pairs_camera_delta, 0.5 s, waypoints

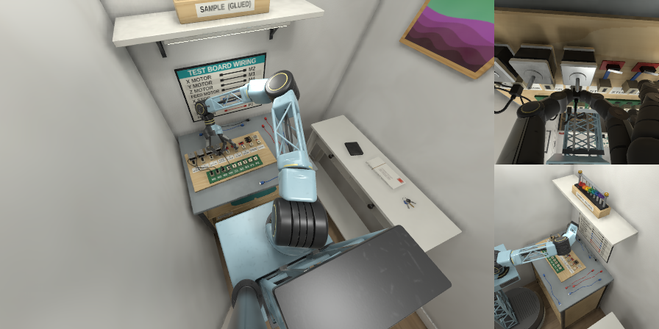R -178 -81 1048, 22 87 43, 92 -33 22, 7, tips 0 -17 175, 30 111 167, 0 14 177, -30 111 167. Base. Camera 900, 0 -54 -84

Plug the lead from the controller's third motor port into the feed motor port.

position x=+0 y=-4 z=-5 grip=-7 thumb thumb_x=+0 thumb_y=+23 thumb_z=-11 index index_x=+0 index_y=-16 index_z=+9 middle middle_x=+0 middle_y=-33 middle_z=-19 ring ring_x=+0 ring_y=-15 ring_z=+9 | base forward=+0 left=+0 turn_left=+0.0
